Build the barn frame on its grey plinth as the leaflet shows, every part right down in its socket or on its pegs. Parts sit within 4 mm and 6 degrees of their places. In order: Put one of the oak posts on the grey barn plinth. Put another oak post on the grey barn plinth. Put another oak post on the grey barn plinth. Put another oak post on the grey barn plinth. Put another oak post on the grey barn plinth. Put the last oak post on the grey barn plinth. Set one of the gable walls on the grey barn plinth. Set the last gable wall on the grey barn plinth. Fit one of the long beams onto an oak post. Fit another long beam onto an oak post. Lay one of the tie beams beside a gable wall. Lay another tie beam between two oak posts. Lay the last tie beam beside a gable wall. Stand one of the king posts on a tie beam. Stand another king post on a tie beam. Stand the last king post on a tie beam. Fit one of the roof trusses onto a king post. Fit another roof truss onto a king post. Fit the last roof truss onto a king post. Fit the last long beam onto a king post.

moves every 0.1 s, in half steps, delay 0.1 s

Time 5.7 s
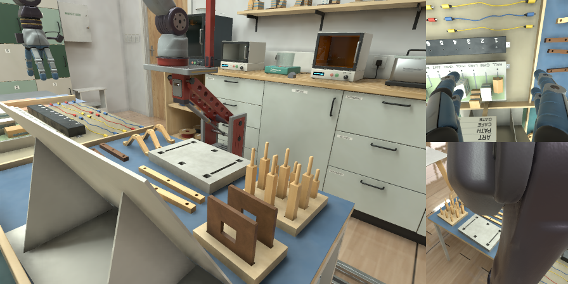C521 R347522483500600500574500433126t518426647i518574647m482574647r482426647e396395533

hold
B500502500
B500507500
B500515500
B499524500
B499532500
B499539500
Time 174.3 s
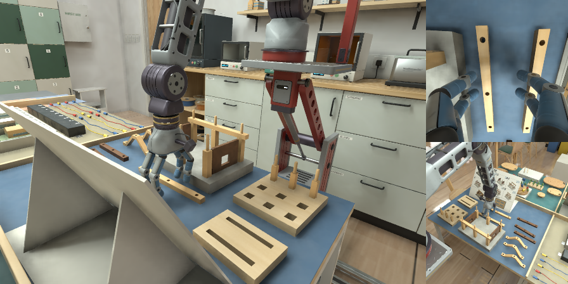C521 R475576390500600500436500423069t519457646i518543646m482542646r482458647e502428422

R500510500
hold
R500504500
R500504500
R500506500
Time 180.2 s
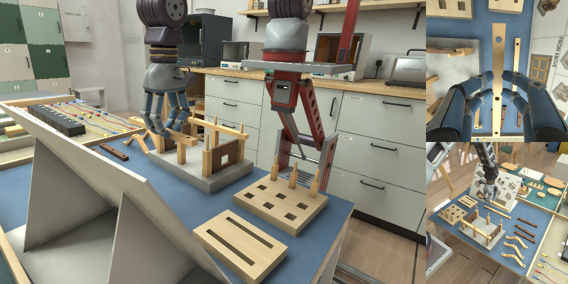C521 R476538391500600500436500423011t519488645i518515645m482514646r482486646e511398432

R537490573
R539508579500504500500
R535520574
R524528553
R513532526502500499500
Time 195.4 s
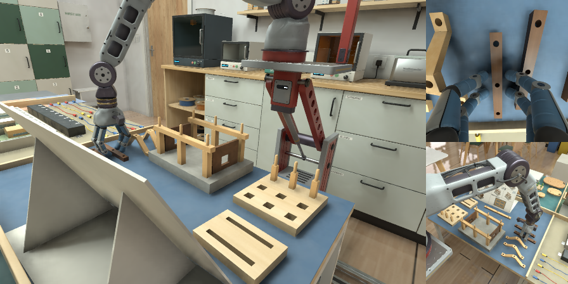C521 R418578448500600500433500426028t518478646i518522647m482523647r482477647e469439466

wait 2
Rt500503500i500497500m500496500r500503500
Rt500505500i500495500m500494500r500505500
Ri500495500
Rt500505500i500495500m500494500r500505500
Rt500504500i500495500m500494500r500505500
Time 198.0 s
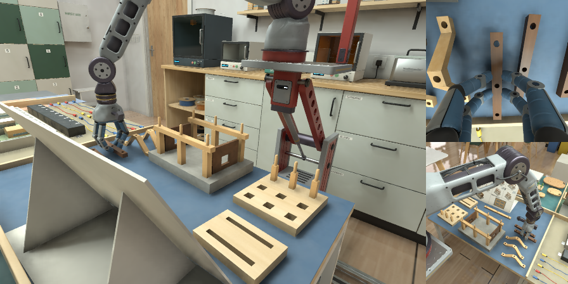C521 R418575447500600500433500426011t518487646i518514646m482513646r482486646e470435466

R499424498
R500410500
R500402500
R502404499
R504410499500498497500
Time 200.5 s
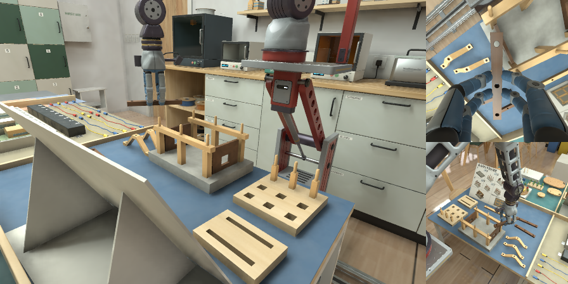C521 R458535447500600500536500407011t518487646i518514646m482513646r482486646e494387465

R546494500502464499500
R546496500502464499500
R544498498500464500500
R541506501500468500500
R534520501500472500500
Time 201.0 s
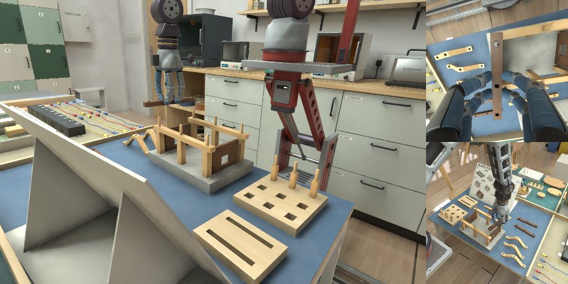C521 R469534447500600500564500423011t518487646i518514646m482513646r482486646e499383463

R518530501
R508534501500494500500
R500522500
R500508500
hold
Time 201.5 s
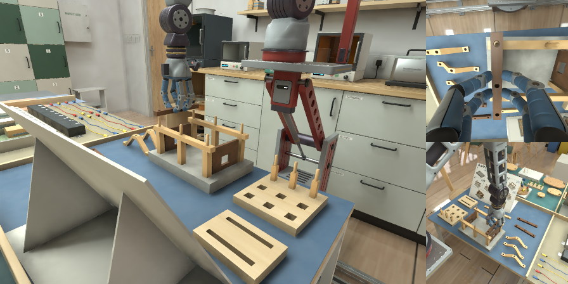C521 R474540447500600500573500432011t518487646i518514646m482513646r482486646e497387460

hold
R500500500
hold
R500502500
R500504500i500464478r500534480
R499506498
R499506498
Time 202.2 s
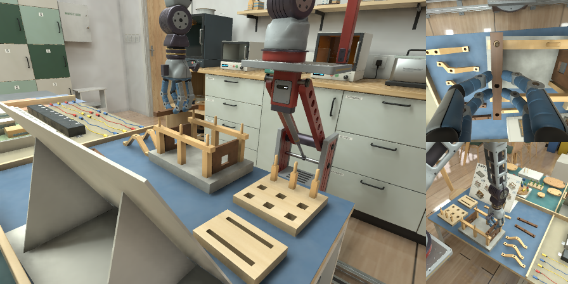C521 R474541447500600500573500432011t518487646i518514646m482513646r482486646e497387460

R500506500
R500504500
R500504500
R500504500
R500506500
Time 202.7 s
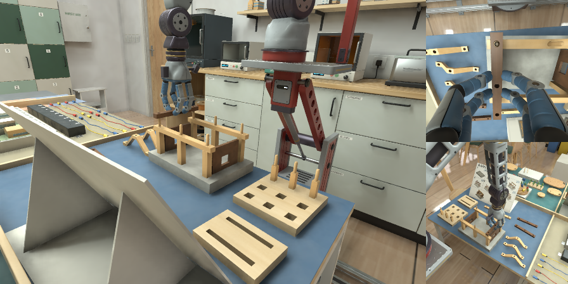C521 R474542447500600500573500432011t518487646i518514646m482513646r482486646e496388460

R500506500
R500504500
R500504500
R500504500
R500504500
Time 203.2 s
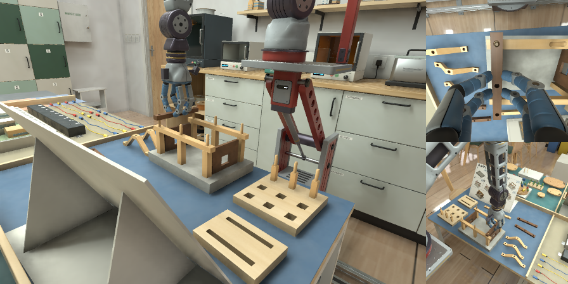C521 R474543447500600500573500432011t518487646i518514646m482513646r482486646e496389459

R500504500
R500504500
R500504500
R500504500
R500506500
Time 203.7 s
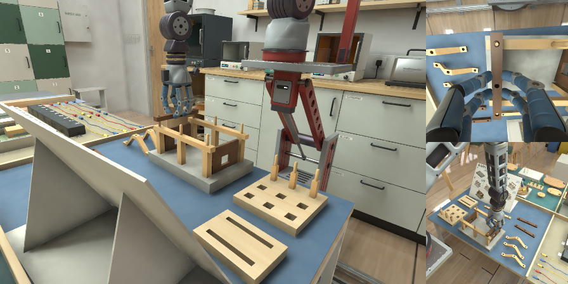C521 R474544447500600500573500432011t518487646i518514646m482513646r482486646e495390459

hold
R498504501
R500504500
R500506500
hold
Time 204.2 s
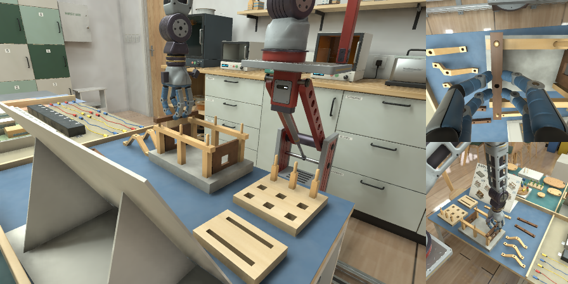C521 R474546447500600500573500432011t518487646i518514646m482513646r482486646e494391459

R500504500
R500504500
R500506500
R500504500
R500504500
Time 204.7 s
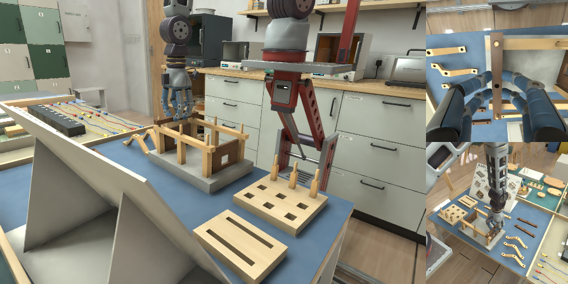C521 R474547447500600500573500432011t518487646i518514646m482513646r482486646e494392458

R500504500
R500506500
R500506500
R500506500
R500504500
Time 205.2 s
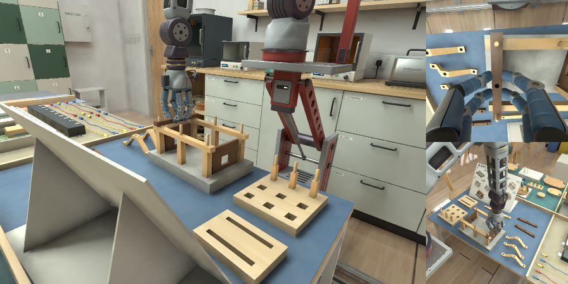C521 R474548447500600500573500432011t518487646i518514646m482513646r482486646e493393458

R500504500
R502504499
R502506499
R501508502
R500500500
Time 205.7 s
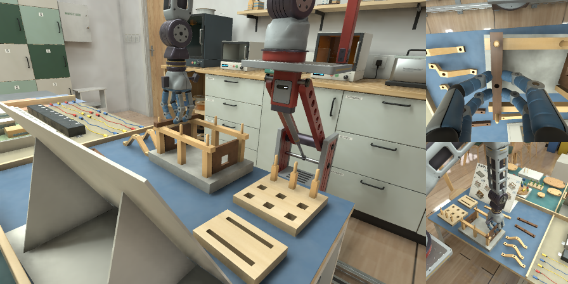C521 R474549447500600500573500432011t518487646i518514646m482513646r482486646e493394457

hold
hold
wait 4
R501502502
hold
R501504502
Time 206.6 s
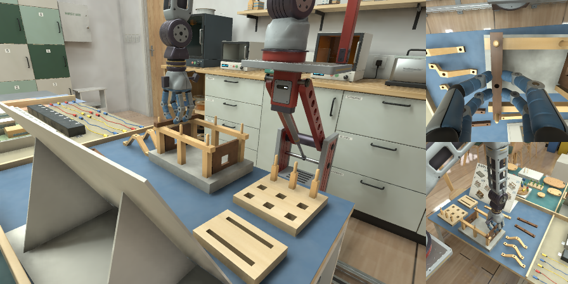C521 R474549447500600500573500432011t518487646i518514646m482513646r482486646e493394457

hold
R500504500
hold
hold
R500500500
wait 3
Rt500522488i500467481m500467481r500531483
Rt500510495i500484493m500484493r500515494
Rt500499500i500499500m500499500r500501500
Ri500501500m500501500r500499500
hold
Rt500500499i500501500m500500499
Rt500499500i500501500m500501500r500499500
Rt500494500i500506500m500506500r500495500
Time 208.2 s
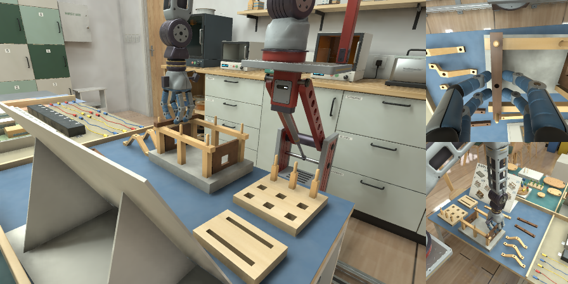C521 R474549447500600500573500432016t518484646i518516646m482516646r482483646e493394457

Rt500493501i500507500m500508500r500493500
Ri500505500
Rt500498500m500503500r500497500
hold
hold
R500478500
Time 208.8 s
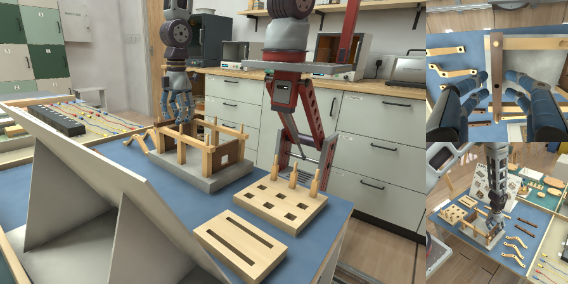C521 R474549447500600500573500432029t518477646i518522646m482523646r482477646e493394457

R498456501
R494438502500502500500
R486438498500508500500
R475456494500520500500
R464480490500530500500
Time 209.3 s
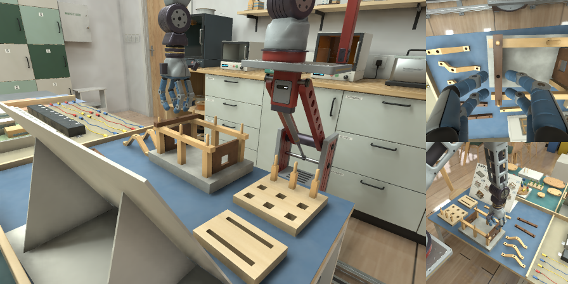C521 R473538447500600500572500430029t518478646i518522646m482523646r482477646e498385461

R456498489500536500500
R455502492500536500500
R454504490500536500500
R454504490500538500500
R454502490500538500500
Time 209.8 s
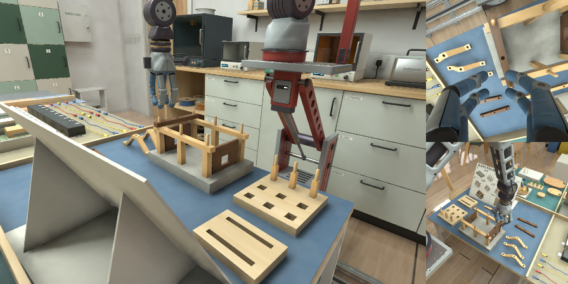C521 R462536444500600500548500412029t518478646i518522646m482523646r482477646e496387462

R453502491500536500500
R453502491500536500500
R453502491500536500500
R451504490500538500500
R450506488498538501500
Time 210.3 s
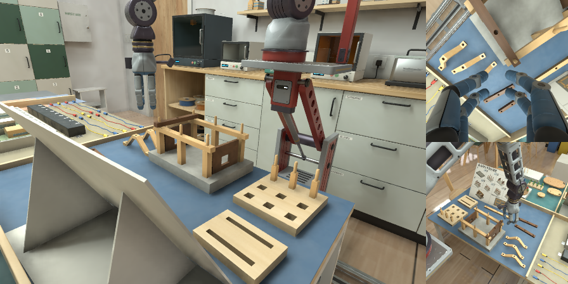C521 R450536442500600500517500401029t518478646i518522646m482523646r482477646e492392463

R452504487498536501500
R453504489500536500500
R451504490500536500500
R453504491500536500500
R453502491501536502500
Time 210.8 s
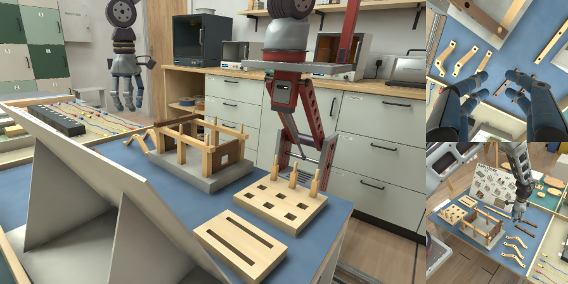C521 R437538439501600500483500401029t518478646i518522646m482523646r482477646e487398463

R453502491501538502500
R451502490500538500500
R453502489498536501500
R452504487498536501500
R454504490500536500500
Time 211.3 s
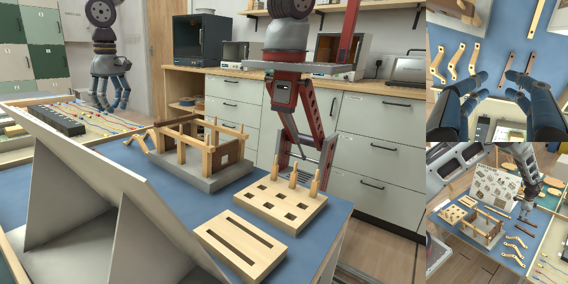C521 R425538437500600500452500412029t518478646i518522646m482523646r482477646e483405462

R455508492500536500500
R461516493500534500500
R471540492498524501500
R483566495
R493586498501502502500
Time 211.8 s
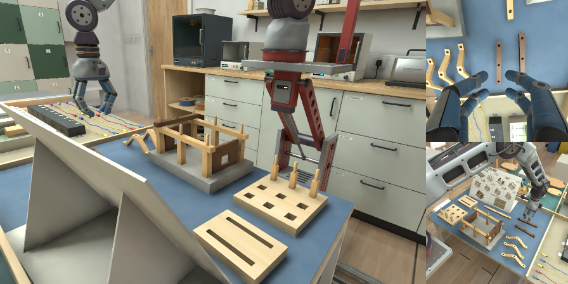C521 R414542434501600500428500430029t518478646i518522646m482523646r482477646e478415462

R497596500
R500600497
R500596500
R499576498498500501500
R501552502
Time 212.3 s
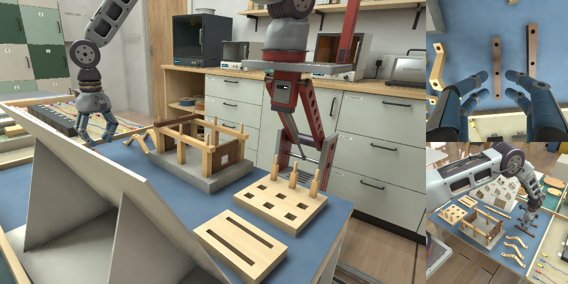C521 R413566434500600501428501431029t518478646i518522646m482523646r482477646e473435459

R500524500
R500510500
hold
hold
hold
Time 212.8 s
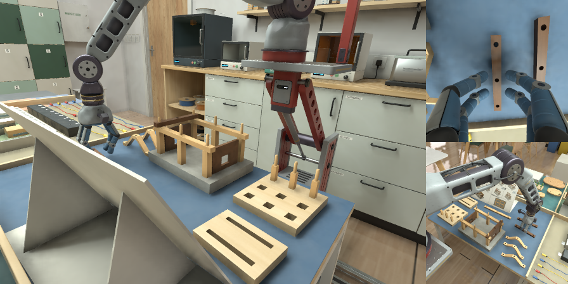C521 R413573434500600500428500431029t518478646i518522646m482523646r482477646e472441459

R501502502
R501508502
R501510502
R500510500
R500508500
R500508500
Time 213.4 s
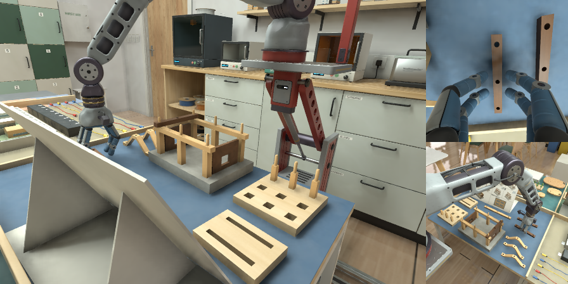C521 R414575434500600500428500431029t518478646i518522646m482523646r482477646e472442459

R500508500
hold
R500506500
R500504500
R501506502
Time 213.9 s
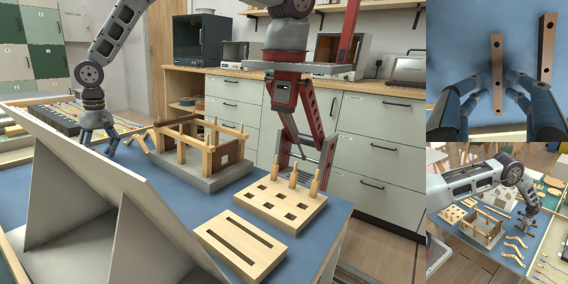C521 R414577434500600500428500431029t518478646i518522646m482523646r482477646e471443459

hold
R500504503
hold
R500502500
R500502500
